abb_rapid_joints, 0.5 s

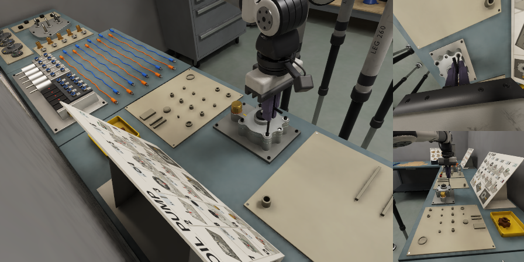R joints 31 103 -86 120 -77 87 -4, 600 208 124, 1 0 -100, 100 6 1, 4. Torso joints 578. Base. Camera 923 521 527, -28 -65 -71, -85 51 -13
MoveAbsJ [31.3,103.4,-85.8,120.0,-76.8,86.8,-4.4], vmax, fine, tool0;
g_MoveTo 4.4;
Set_torso [578.1];
Set_base [0.0,0.0,0.0];

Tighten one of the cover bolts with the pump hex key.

MoveAbsJ [31.3,104.1,-86.8,120.1,-76.7,85.7,4.8], vmax, fine, tool0;
g_MoveTo 0.0;
